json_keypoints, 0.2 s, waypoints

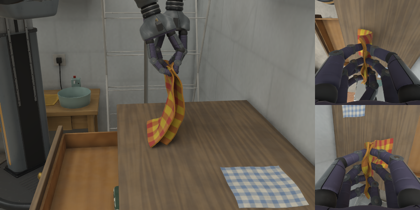R 869 -18 1017, 39 8 -92, -62 -72 -33, 2, tips 22 -7 176, 22 14 176, -22 11 176, -22 -10 176. L 814 49 1013, 4 -14 -99, 72 69 -7, 1, tips 22 1 175, 22 -19 176, -22 -18 176, -22 3 176. Camera 1467 -866 1314, -57 73 -38, 79 62 1
{"right": {"points": [822.0, -28.2, 1127.1, 875.5, -10.4, 1020.6, 862.1, -26.0, 1013.5], "thumb": [21.9, -7.1, 175.9], "index": [22.1, 13.9, 176.3], "middle": [-22.1, 10.9, 176.3], "ring": [-22.1, -9.8, 175.7]}, "left": {"points": [808.7, 65.7, 1131.2, 821.2, 55.8, 1011.8, 806.3, 41.4, 1013.3], "thumb": [21.6, 1.3, 175.2], "index": [22.1, -18.7, 176.3], "middle": [-22.1, -17.7, 176.4], "ring": [-22.1, 3.2, 176.2]}}

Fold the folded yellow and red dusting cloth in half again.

{"right": {"points": [813.0, -44.5, 1171.8, 862.8, -24.5, 1064.0, 850.3, -38.6, 1057.4], "thumb": [21.9, 27.4, 153.9], "index": [22.1, -35.1, 143.3], "middle": [-22.1, -37.7, 142.1], "ring": [-22.1, 36.9, 142.4]}, "left": {"points": [801.1, 52.2, 1180.2, 809.8, 44.8, 1060.3, 795.5, 30.9, 1061.8], "thumb": [22.6, -24.7, 159.2], "index": [22.1, 21.3, 154.3], "middle": [-22.1, 24.3, 153.4], "ring": [-22.1, -35.8, 150.2]}}
